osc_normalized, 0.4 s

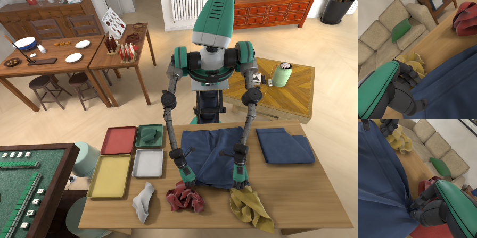R 713 -167 24, 15 9 -99, 83 52 17, 0, tips 14 37 125, 21 51 126, 6 52 127, -13 47 122, -28 49 110. L 723 79 51, 5 -1 -100, -100 9 -5, 36, tips 15 -21 124, 21 -72 125, 4 -72 125, -13 -73 122, -28 -75 109. Base. Camera 1058 -147 1108, -61 -8 -79, -1 100 -9

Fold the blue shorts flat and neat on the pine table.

[0.000, 0.000, 0.000, 0.000, 0.000, 0.000, 0.99, 0.000, 0.000, 0.000, 0.000, 0.000, 0.000, 0.000, 0.000, 0.000, 0.000, 0.000, 0.000, 0.000, 0.000, 0.000, 0.003, -0.005, -0.113, 0.000, 0.000, 0.000, 0.24, 0.000, 0.000, 0.000, 0.000, 0.000, 0.000, 0.000, 0.000, 0.000, 0.000, 0.000, 0.000, 0.000, 0.000, 0.000, 0.000, 0.000, 0.000]
